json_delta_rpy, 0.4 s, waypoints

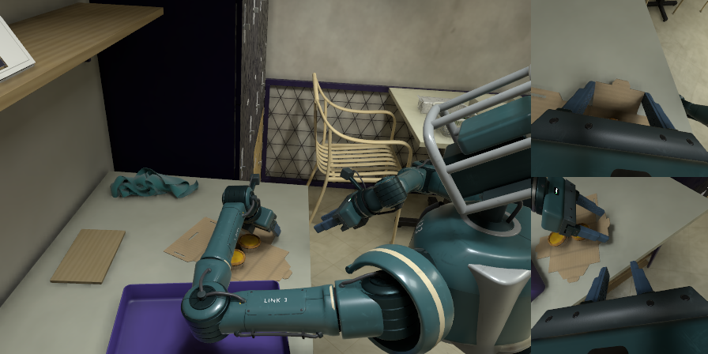R 397 33 83, 65 30 -70, 42 -91 0, 38. L 528 131 31, 28 -57 -78, -90 -43 -1, 83. Base. Camera -232 721 735, 69 -53 -49, -59 -80 4

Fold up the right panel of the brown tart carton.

{"right": {"position": {"x": -0.1, "y": -0.2, "z": 0.2}}, "left": {"position": {"x": -3.7, "y": 7.5, "z": 3.5}, "rotation": {"roll": -13.2, "pitch": -6.2, "yaw": 0.5}, "grip": 0.68}, "base": {"forward": -0.2, "left": 0.0, "turn_left": 0.0}}
